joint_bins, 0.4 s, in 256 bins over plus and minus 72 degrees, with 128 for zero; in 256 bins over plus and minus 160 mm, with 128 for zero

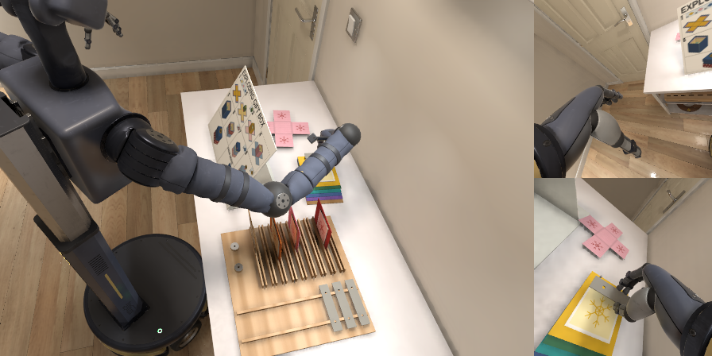R joints 46 38 -24 60 73 -74 -51, 643 -352 89, 1 1 -100, 67 74 1, 22, tips 15 28 124, 24 64 126, 6 65 126, -10 42 56, -22 42 51. L joints 61 124 -41 142 101 -59 30, 317 374 342, 0 0 -100, -100 0 0, 96, tips 15 12 123, 21 -106 124, 4 -106 125, -13 -107 122, -28 -104 102. Torso joints 720. Base. Camera -168 -729 1002, 50 38 -78, 66 -75 6

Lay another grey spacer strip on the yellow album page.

130 120 125 121 124 134 127 18 128 128 128 128 128 128 128 128 128 128 128 128 128 128 128 128 128 128 128 128 128 128 255 128 128 128 128 128 128 128 128 128 128 128 128 128 128 128 128 128 128 128
